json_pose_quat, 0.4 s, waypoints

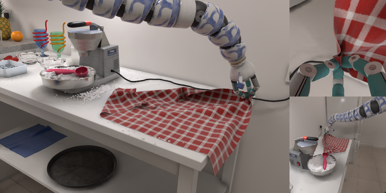R 874 -705 66, 46 -30 -83, 34 93 -15, 0, tips 0 -5 146, 11 6 146, -4 4 147. Camera -137 -893 406, 78 51 -36, 56 -83 3
{"arm": {"position": [0.874, -0.705, 0.066], "rotation": [0.263, 0.146, 0.946, -0.119], "gripper": 0.000, "thumb": [0.000, -0.005, 0.146], "index": [0.011, 0.006, 0.146], "middle": [-0.004, 0.004, 0.147]}}

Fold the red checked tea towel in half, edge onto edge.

{"arm": {"position": [0.888, -0.713, 0.031], "rotation": [0.279, 0.146, 0.940, -0.129], "gripper": 0.046, "thumb": [0.000, 0.027, 0.122], "index": [-0.026, -0.015, 0.110], "middle": [0.032, -0.019, 0.107]}}
